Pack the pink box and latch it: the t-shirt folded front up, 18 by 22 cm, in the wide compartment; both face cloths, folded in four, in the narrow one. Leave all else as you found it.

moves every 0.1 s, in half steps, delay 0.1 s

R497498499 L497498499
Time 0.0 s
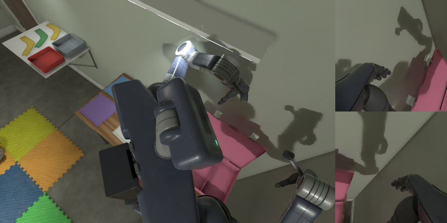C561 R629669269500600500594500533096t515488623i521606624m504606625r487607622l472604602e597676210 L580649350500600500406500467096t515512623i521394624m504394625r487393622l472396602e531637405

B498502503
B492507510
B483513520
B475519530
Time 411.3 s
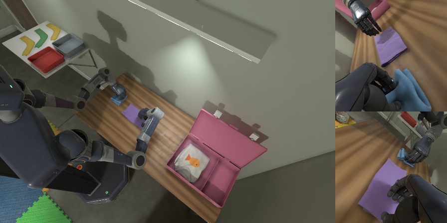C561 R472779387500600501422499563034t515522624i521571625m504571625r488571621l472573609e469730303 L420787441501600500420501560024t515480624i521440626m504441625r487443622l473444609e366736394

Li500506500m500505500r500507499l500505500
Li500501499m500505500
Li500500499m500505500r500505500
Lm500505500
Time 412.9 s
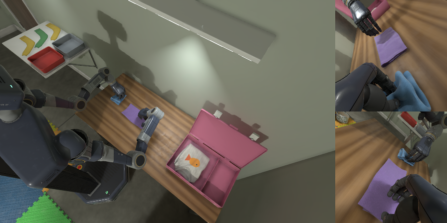C561 R472779387500600501422499563034t515522624i521571625m504571625r488571621l472573609e469730302 L420786441500600500420500560011t515474625i520448626m503448627r487451622l472451609e366736394

Li500515494
Lt502474492m501511495
Lt502473492i500515494
hold
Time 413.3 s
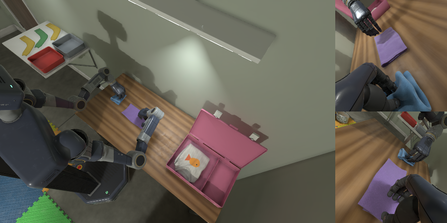C561 R472779387500600501422499563034t515522624i521571625m504571625r488571621l472573609e469730302 L420786441500600500420500560010t516474625i523450626m503449627r488452622l472451609e366736394

hold
L495506498i496514494
L495504498
L493496498t502472492
L493488498
L496480499
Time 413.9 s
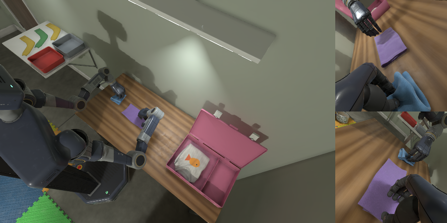C561 R472779387500600501422499563034t515522624i521571625m504571625r488571621l472573609e469730302 L419786441500600500420500560009t514474625i517450625m503449627r488452622l472451609e365737393

L497472499
L496468499
L496470499
L497474499
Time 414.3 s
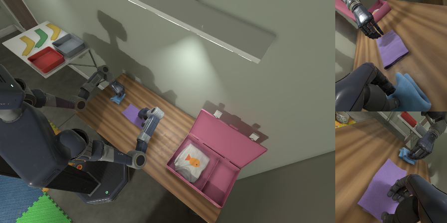C561 R472779388500600500422500563034t515522624i521571625m504571625r488571621l472573609e469730302 L419781441500600500420500560009t514473625i517450625m503449627r488452622l472451609e366737393

L497478499
L497486499
L497492499
L497496499e508496499
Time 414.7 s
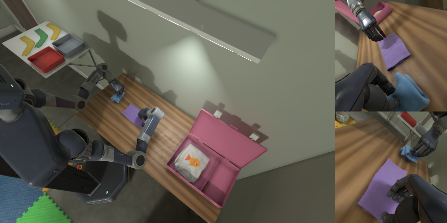C561 R472779388500600501422499563034t515522624i521571625m504571625r488571621l472573609e469730302 L418776441500600500420500560009t514473625i517450625m503449627r488452622l472451609e366736394

hold
hold
hold
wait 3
R497500499 L496494499
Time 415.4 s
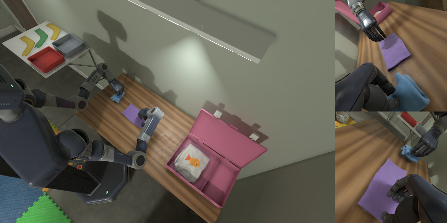C561 R472779388500600501422500563034t515522624i521571625m504571625r488571621l472573609e469730302 L418776441500600500420500560009t514473625i517450625m503449627r488452622l472451609e367736393

R499504498 L493490498
R499508498 L489482498
R497510499 L482474498
R497512499 L477466496
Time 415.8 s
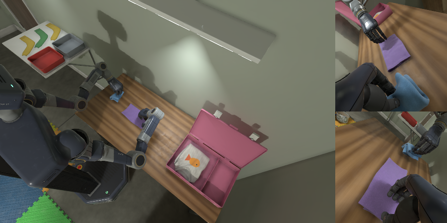C561 R472780387500600500422499563034t515522624i521571625m504571625r488571621l472573609e468730302 L417773441500600500420500560009t514473625i517450625m503449627r488452622l472451609e367736393

R499514498 L471460491
R501516497 L468460488
R499514498 L467460486
R497512499 L467464486
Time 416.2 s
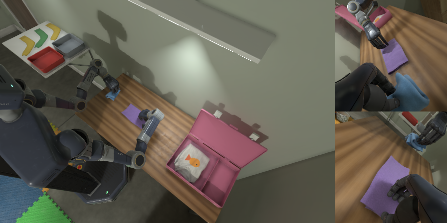C561 R473784387500600500422499563034t515522624i521571625m504571625r488571621l472573609e467731303 L412765439500600500420500560009t514473625i517450625m503449627r488452622l472451609e366737392

R497510499 L468468488500498500500e459514515
R498510501 L466470483e421522529
R498508501 L463472475e413520530
R497508499 L462476471t503472491e422514524
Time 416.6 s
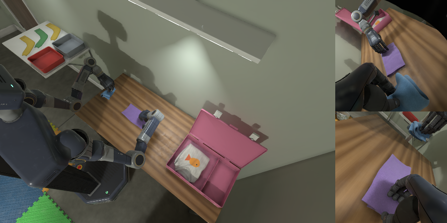C561 R473787387500600500422499563034t515522624i521571625m504571625r488571621l472573609e467731303 L404757436500600501419500559009t514473625i517450625m503449627r488452622l472451609e357740395

R497508499 L461478469e431510516
R499506498 L466480470498502501500e444506510
R499504498 L473484474e456502508
R499506498m500500501 L480490480
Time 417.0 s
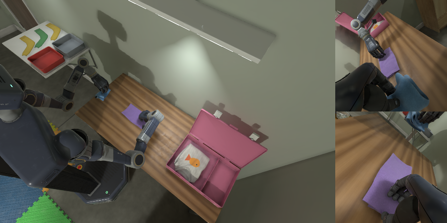C561 R472788387500600501422499563033t515522624i521571625m504571625r488571621l472573609e467732303 L396753429500600500420500560009t514473625i517450625m503449627r488452622l472451609e341743398

L487494488e481502501
Rt500501500i500500501 L494498494
hold
hold
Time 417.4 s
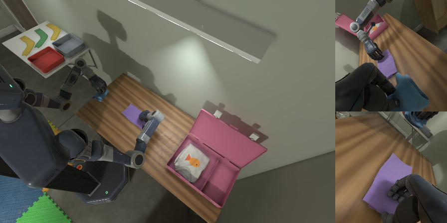C561 R472788388500600501422499563032t515523624i521570626m504570625r488571621l472573609e466732304 L394752427500600500420500560009t514473625i517450625m503449627r488452622l472451609e336743398

Ri500501500m500501501
L497498499
R499506496497500499500t500505500i500494500m500495500r500495500l500495500
Ri500495500
Ri500494500m500495500l501495500
Rt500504500i500493500m500495500r500495500l501494500
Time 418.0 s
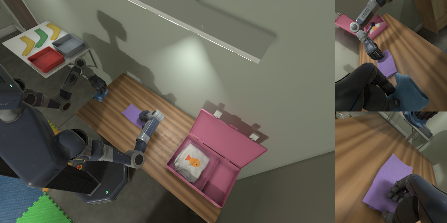C561 R472788388499600501422499563025t515527624i521567626m504567625r488567621l472569609e466732304 L394752427500600500420500560009t514473625i517450625m503449627r488452622l472451609e336743398

Rt500504500m500495500r500495500l500494500
Rt500504500i500493499m500495500l500495500
Rt500504500i500493499m500495500r500495500l500494500
R501506497t500504500i500493499m500495500r500495500l500494500
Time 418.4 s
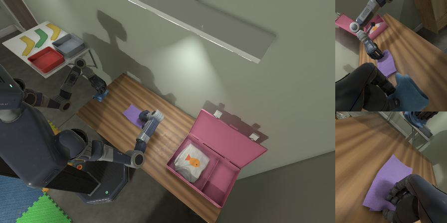C561 R472788388499600501422499563016t515530624i521561626m504561625r488562621l472563609e466732304 L394752427500600500420500560009t514473625i517450625m503449627r488452622l472451609e336743398

Rt500505500m500496500r500495500l500494500
Rt500505500i500494500m500496500r500495500l500494500
Rt500506500i500494500m500495500r500495500l500494500
Rt500507499i500499499r500495500l500494500
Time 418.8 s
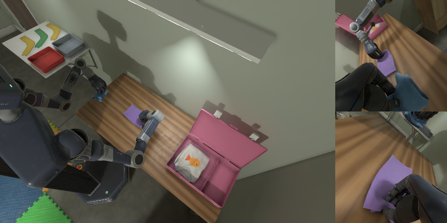C561 R472788388500600500422499563010t515533625i521557626m504557625r488556622l472555610e467731304 L394752427500600500420500560009t514473625i517450625m503449627r488452622l472451609e336743398

Ri500500499m500495500r500495500l500495500
Rt500504499m500494500r500495500
Rt501505499i500497500m500499500r500497500l501500499
Rt501510498i500495499m500498499
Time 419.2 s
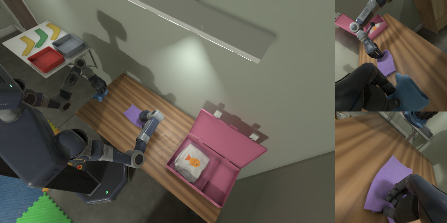C561 R472788388500600500422499563007t514533625i521558626m504554626r488550622l472550610e467731304 L394752427500600500420500560009t514473625i517450625m503449627r488452622l472451609e336743398

Rt502515496i499492498m500497498r500499500
Rt502516495i499492497
Rr500498500l500499500
Rm501496498
hold
R501504496t502516495i500492497
R501500496
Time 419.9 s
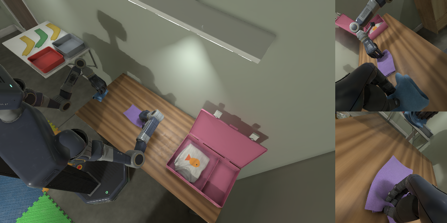C561 R472788388500600500422500563005t514535625i521556626m504554625r488548622l473550609e467731304 L394752427500600500420500560009t514473625i517450625m503449627r488452622l472451609e336743398

R499494498m500495498
R496486501
R494474502 L499498498
R491466505
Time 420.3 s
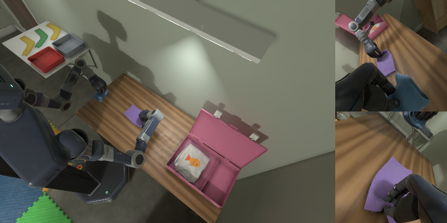C561 R472786388500600500422500563004t514536625i521555626m504555626r488548622l473550609e467731304 L394752427500600500420500560009t514473625i517450625m503449627r488452622l472451609e336743398

R488462509e514486503
R486460509499500498500
R484460510
R479464514497500499500
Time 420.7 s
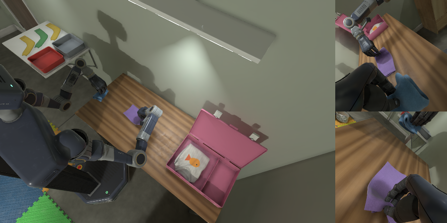C561 R470778390501600500422501563004t514536625i521555625m504555626r488548622l473550609e469729304 L394752427500600500420500560009t514473625i517450625m503449627r488452622l472451609e336743398

R477466519497500497500
R475468520496500495500
R473472520
R471476521499502496500
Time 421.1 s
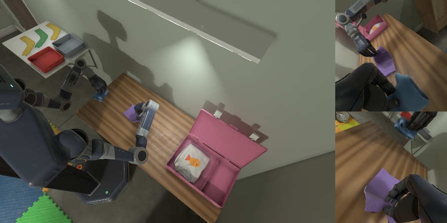C561 R465771394503600497422504563004t514536625i521555625m504554626r488548622l473550609e471727307 L394752427500600500420500560009t514473625i517450625m503449627r488452622l472451609e336743398

R468480524496502495500
R468486524496502495500
R467496527496502495500
R468508529496502495500e501490532
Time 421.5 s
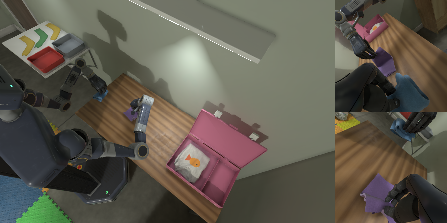C561 R459767399506600494423509564004t514536625i521555625m504554626r488548622l473550609e472725312 L394752427500600500420500560009t514473625i517450625m503449627r488452622l472451609e336743398

R469518526495502493500
R470522524495502493500
R474524522498502494500
R477528519498502494500
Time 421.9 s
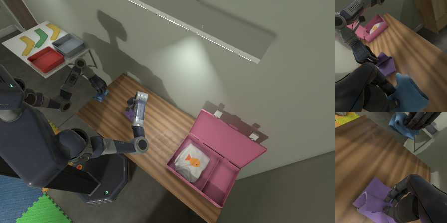C561 R452771405511599490425515564004t514536625i521555625m504554626r488548622l473550609e471724319 L394752427500600500420500560009t514473625i517450625m503449627r488452622l472451609e336743398

R480526516496500495500
R484522510
R489516506499500498500
R492510503499500498500
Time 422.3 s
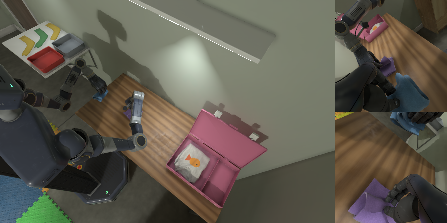C561 R449777409514598488425518564004t514536625i521555625m504554626r488548622l473550609e469724324 L394752427500600500420500560009t514473625i517450625m503449627r488452622l472451609e336743398

R496506501
hold
hold
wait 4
R496500499497500497500
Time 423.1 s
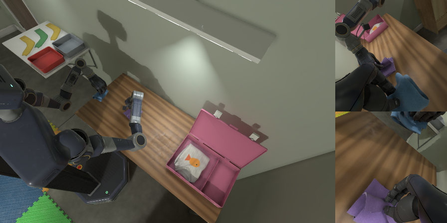C561 R448778409514598488426519564004t514536625i521555625m504554626r488548622l473550609e468724325 L394752427500600500420500560009t514473625i517450625m503449627r488452622l472451609e336743398

R494502502495500493500
R490508508491500488500
R486512509486500484500
R484514510485500482500
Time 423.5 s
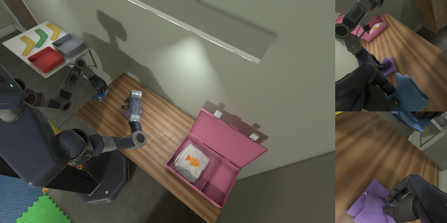C561 R447779410519597484427525563004t514536625i521555625m504554626r488548622l473550609e468723328 L394752427500600500420500560009t514473625i517450625m503449627r488452622l472451609e336743398

R486512509485500482500
R489508506489500487500
R492506503495500491500
hold
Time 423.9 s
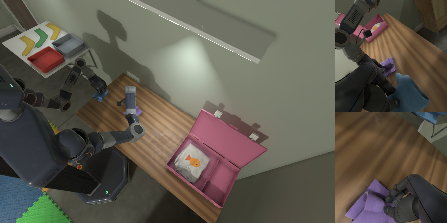C561 R445782412530592474431540560003t513536625i521555625m504554625r488548622l473550609e465720337 L394752427500600500420500560009t514473625i517450625m503449627r488452622l472451609e336743398

R499500498499500498500
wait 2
Rt503515495l500501501
Rt502509497i499498499m500501499r499505500l499505501
Rt502497499i500508500m500509500r499513500l498512501
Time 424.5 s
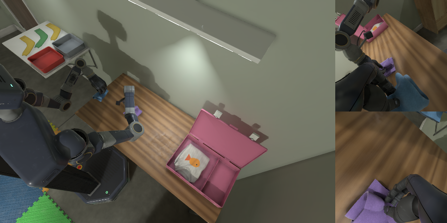C561 R445782412532591472432542559003t513536625i521555625m504554625r488548622l473550609e465719338 L394752427500600500420500560009t514473625i517450625m503449627r488452622l472451609e336744398

Rt502489499i500514500m500513500r500515500l499518500
Rt502488500i500513500m500514500r500518500
Rt500490500m500508500r501511500
Rt500496500i500503500l501505499
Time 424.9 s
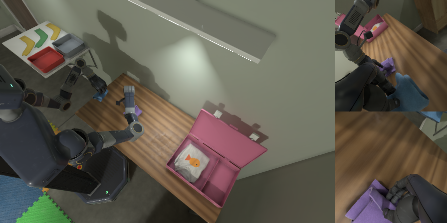C561 R445782412532591472432542559023t515528624i521567625m504566625r487563622l471566610e465719338 L394752427500600500420500560009t514473625i517450625m503449627r488452622l472451609e336744398

hold
hold
hold
hold
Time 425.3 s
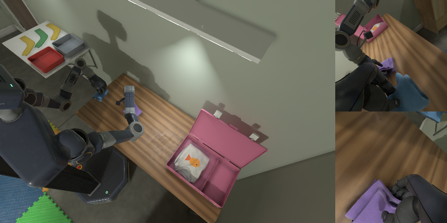C561 R445782412532591472432542559031t515524624i521570625m504569625r488569622l472571609e465719338 L394752427500600500420500560009t514473625i517450625m503449627r488452622l472451609e336743398

hold
R499498498
R497498499501500502500
R496496501503500503500
R491496505506500506500
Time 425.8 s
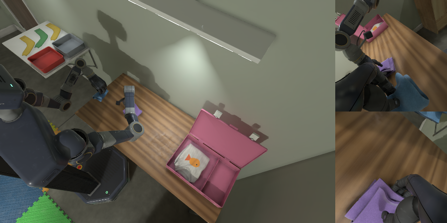C561 R444782412531591473431541560031t515524624i521570625m504569625r488569622l472571609e465719338 L394752427500600500420500560009t514473625i517450625m503449627r488452622l472451609e336743398

R488494507508500510500e502500495
R482492509511500513500
R478492515514500514500
R476492515514500514500
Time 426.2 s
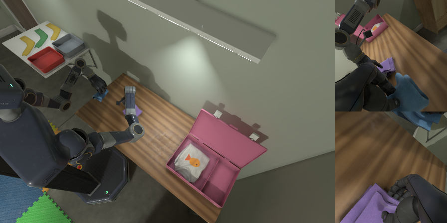C561 R441781415524595480428532562031t515524624i521570625m504569625r488569622l472571609e465720337 L394752427500600500420500560009t514473625i517450625m503449627r488452622l472451609e336743398

R478490515514500516500
R486482509516500520500
R496474499516500520500
R502470495515500518500
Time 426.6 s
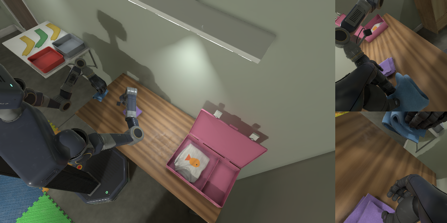C561 R437778418511599490425515565031t515524624i521570625m504569625r488569622l472571609e464723334 L394752427500600500420500560009t514473625i517450625m503449627r488452622l472451609e336743398

R504470492514500514500
R505472492510500509500
R505478492505500507500
R504486492501500504500
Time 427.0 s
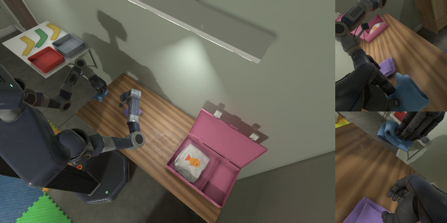C561 R438772417502600499424502565031t515524624i521570625m504569625r488569622l472571609e465726327 L394752427500600500420500560009t514473625i517450625m503449627r488452622l472451609e336743398

R502492495501500502500
hold
hold
hold
R501498496t500492500i500508500m500508500r500508500l500508500
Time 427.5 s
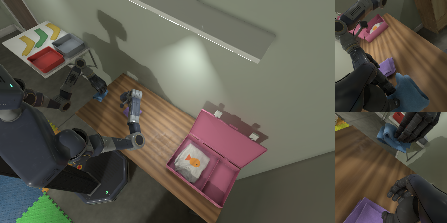C561 R438771417500600500424500565031t515524624i521570625m504569625r488569622l472571609e465726326 L394752427500600500420500560009t514473625i517450625m503449627r488452622l472451609e336743398

R504500492
R509502488
R516504486
R521508482502502499500l500501500e506504481
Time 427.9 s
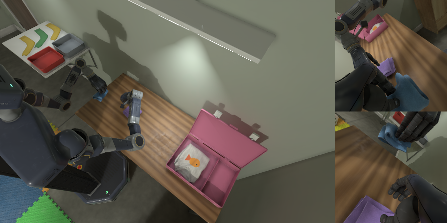C561 R439771416500600500424500565045t515517624i521577625m504577625r488577622l472579609e466727325 L394752427500600500420500560009t514473625i517450625m503449627r488452622l472451609e336743398

R522514477500504500500
R520522478500504500500
R515528482
R510532486500502500500
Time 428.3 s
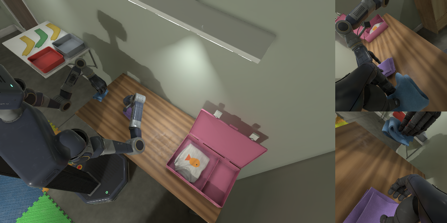C561 R444775411500600500426500567047t515516624i521578625m504577625r488577622l472580609e466729320 L394752427500600500420500560009t514473625i517450625m503449627r488452622l472451609e336744398

R507534489
R504536492
R502534495
R499530498
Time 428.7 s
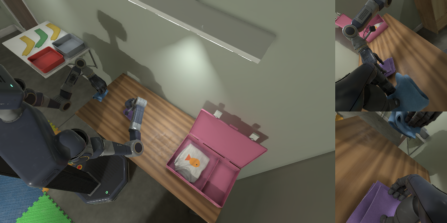C561 R446783409500600500426500568047t515516624i521578625m504577625r488577622l472580609e464732318 L394752427500600500420500560009t514473625i517450625m503449627r488452622l472451609e336743398

R499522498
R499516498
R499512498
Rr500501499
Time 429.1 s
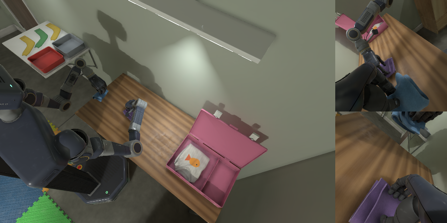C561 R446787409500600501426500568046t515516624i521577625m504577625r488577622l472580609e462733318 L394751427500600500420500560009t514473625i517450625m503449627r488452622l472451609e336743398

Rt500501500
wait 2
Rt500504501i500496501m500497501r500497501l500494500
Rt500505500i500496500m500496500r500496501
Ri500495500m500496500r500496500l500494500
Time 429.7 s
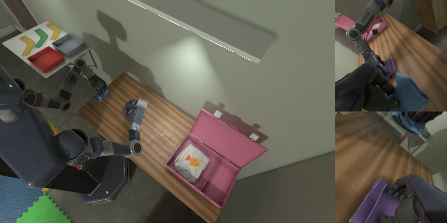C561 R446787410500600501426499568044t515517625i521576626m504576625r488577621l472577609e462733318 L394752427500600500420500560009t514473625i517450625m503449627r488452622l472451609e336743398

Rt500506500i500494500m500495500r500495500l500494500
Rr500495500l500494500
Ri500495500m500496501r500495500l501494500
Rt500506500i500494500m500496501r500495500l501495500
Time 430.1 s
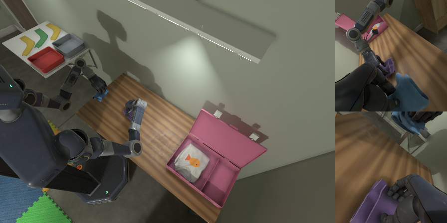C561 R445787410500600501426499568037t515520625i521571626m504571625r488571622l472569609e462733318 L394752427500600500420500560009t514473625i517450625m503449627r488452622l472451609e336743398

Rt500507499i500493499m500495500r500495500l500495500
Rm500495500r500495500l500496500
Rt500507500i500493500m500495500r500495500l500496500
Ri500495500m500495500r500495500l500496500
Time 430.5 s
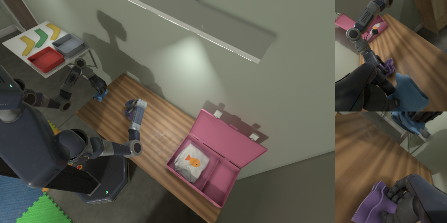C561 R446787410500600501426499568028t515524624i521566625m504566625r488566622l472563609e462733318 L394752427500600500420500560009t514473625i517450625m503449627r488452622l472451609e336743398

Rt500506500i500495500m500495500r500495500l500496500
Rt500503499i500493499m500495500r500494500l500496500
Rm500495500r500494500l500496500
Ri500494500m500495500r500494500l500496500
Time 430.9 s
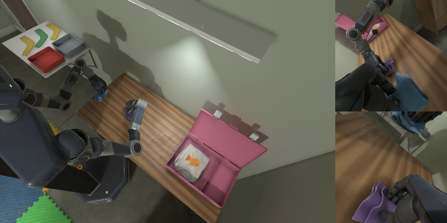C561 R446787410500600501426500568022t515525625i521562626m504561625r488560622l472558609e462733318 L394752427500600500420500560009t514473625i517450625m503449627r488452622l472451609e336743398

Ri500494500m500495500r500494499l500496500
Ri500494500m500495500r500494499l500495500
Ri500492499m500495500r500494499l500495500
Ri500497499m500495500r500495500l500495500
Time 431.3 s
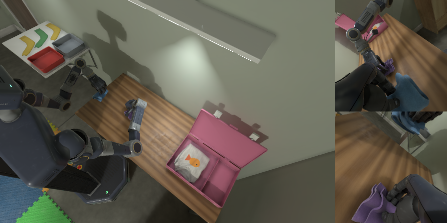C561 R445786410500600501426499568018t515523625i521557626m504556626r488554622l472553609e462733318 L394752427500600500420500560009t514473625i517450625m503449627r488452622l472451609e336743398

Rm500494500r500495500
Rm500494500r500495500
Rt501510499i499494499m500498499r500497499l501500500
R502508495t501519496i499490497m500497497r500498499
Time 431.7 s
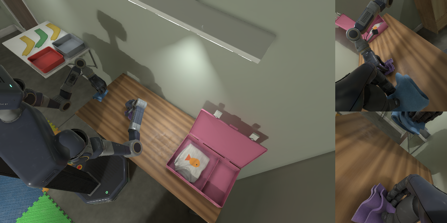C561 R445786410500600501426499568016t515523625i521556626m504553626r487549622l472549609e462733318 L394752427500600500420500560009t514473625i517450625m503449627r488452622l472451609e336743398

R502506495t502526493i499486495m501495496r500498499
R502500495t502526493i499486495m501494497l500499500
R501494496e508494499
R501486496t503524493m500493498
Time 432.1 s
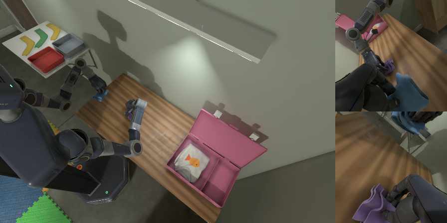C561 R446786410500600500426500568012t514527625i521553626m504553625r487549622l473549609e462733318 L394752427500600500420500560009t514473625i517450625m503449627r488452622l472451609e336743398

R501478496t503525492i499486494m500492497
R501472496
R499470496i498485494m501492496
R499472496500498500500i497486495
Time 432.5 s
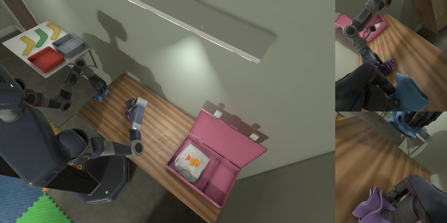C561 R446781409500600500426500568011t515527625i523552626m504553626r487548622l472549609e464731317 L394752427500600500420500560009t514473625i517450625m503449627r488452622l472451609e337744398

R501474496
R501478496t503526492m500491496
R499482496i500485494
R499488498m500491497
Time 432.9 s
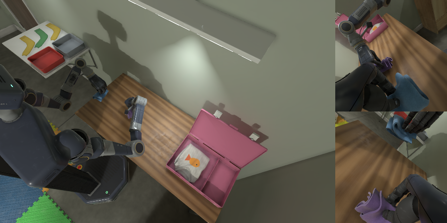C561 R446776408500600500426500567010t514527625i520552626m504552626r487548622l472549609e465730317 L394752427500600500420500560009t514473625i517450625m503449627r488452622l472451609e336744398

R499492498t503527492
Rm501491496
Rt502528492i497485494m501491496
hold
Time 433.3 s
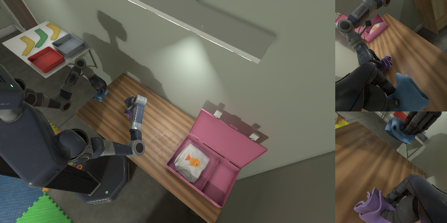C561 R446775408500600500426500567010t515527625i523551626m503552626r487548622l472549609e466730317 L394752427500600500420500560009t514473625i517450625m503449627r488452622l472451609e336744398

Rt502529491m502490496
Rt502530491i493488495
R499498498500498500500i493489495
hold
